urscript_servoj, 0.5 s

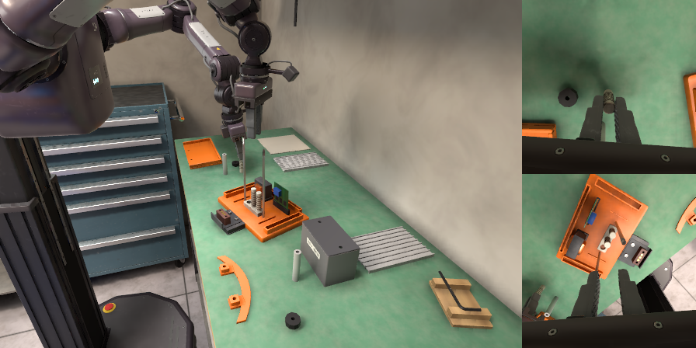R joints 122 19 -117 98 -70 29 18, 479 -66 1065, -2 1 -100, -52 -85 0, 21. L joints 102 41 -125 108 -58 -9 -20, 472 193 890, 17 1 -99, 10 -100 0, 13. Torso joints 772. Base. Camera 373 -787 1329, 15 87 -46, 99 -17 0
servoj([2.1342, 0.3371, -2.0496, 1.7124, -1.2162, 0.5024, 0.3163]) # right
rq_move(206) # right
servoj([1.7761, 0.7172, -2.1856, 1.8917, -1.0064, -0.1606, -0.3507]) # left
rq_move(226) # left
set_torso([0.772])
set_base([0.000, 0.000, 0.0000])

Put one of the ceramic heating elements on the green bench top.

servoj([2.1300, 0.3236, -2.0391, 1.7156, -1.2128, 0.5080, 0.3024]) # right
servoj([1.7673, 0.7141, -2.1890, 1.8842, -0.9950, -0.1627, -0.3636]) # left
rq_move(186) # left
set_base([0.000, 0.000, -0.0002])
